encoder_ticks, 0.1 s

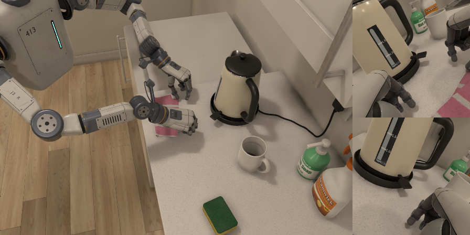R joints 59 7 -75 67 -141 37 -141, 553 126 935, 10 29 -95, 84 48 24, 11, tips 15 28 125, 15 65 126, 7 44 74, -10 40 66, -21 39 59. L joints 8 63 -32 119 13 -48 76, 460 240 935, 29 -19 -94, -94 -23 -25, 11, tips 15 -28 124, 15 -65 125, 6 -44 74, -10 -40 66, -22 -39 59. Torso joints 650. Camera 869 -461 1782, -34 55 -77, 85 53 0
2725,2130,1191,2806,446,2472,446,11,15,28,125,15,65,126,7,44,74,-10,40,66,-21,39,59,2143,2769,1680,3403,2194,1501,2915,11,15,-28,124,15,-65,125,6,-44,74,-10,-40,66,-22,-39,59,650

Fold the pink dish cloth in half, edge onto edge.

2716,2122,1185,2782,443,2452,441,11,15,28,125,15,65,126,7,44,74,-10,41,65,-21,39,59,2134,2753,1675,3382,2174,1517,2916,12,15,-28,125,15,-65,125,6,-44,74,-10,-40,66,-21,-39,59,650
